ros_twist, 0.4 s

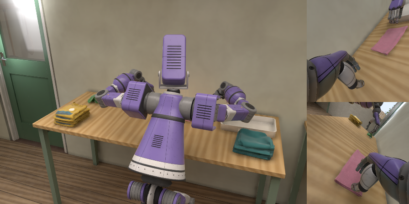R 571 -106 86, 5 3 -100, 1 100 4, 41, tips 15 19 124, 21 75 125, 4 75 125, -13 76 122. L 523 322 149, 0 0 -100, -91 42 0, 34, tips 15 -22 125, 21 -71 125, 4 -71 125, -13 -72 122. Base. Camera -1114 -396 879, 85 35 -39, 38 -92 -1

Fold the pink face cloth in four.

right_twist: {linear: {x: 0.000, y: 0.000, z: 0.000}, angular: {x: 0.00, y: 0.00, z: 0.00}}
right_gripper: {position: 0.041}
right_thumb: {thumb_x: 0.000, thumb_y: 0.000, thumb_z: 0.000}
right_index: {index_x: 0.000, index_y: 0.000, index_z: 0.000}
right_middle: {middle_x: 0.000, middle_y: 0.000, middle_z: 0.000}
right_ring: {ring_x: 0.000, ring_y: 0.000, ring_z: 0.000}
left_twist: {linear: {x: 0.000, y: 0.000, z: 0.000}, angular: {x: 0.00, y: 0.00, z: 0.00}}
left_gripper: {position: 0.034}
left_thumb: {thumb_x: 0.000, thumb_y: 0.000, thumb_z: 0.000}
left_index: {index_x: 0.000, index_y: 0.000, index_z: 0.000}
left_middle: {middle_x: 0.000, middle_y: 0.000, middle_z: 0.000}
left_ring: {ring_x: 0.000, ring_y: 0.000, ring_z: 0.000}
cmd_vel: {linear: {x: 0.024, y: 0.031}, angular: {z: 0.000}}
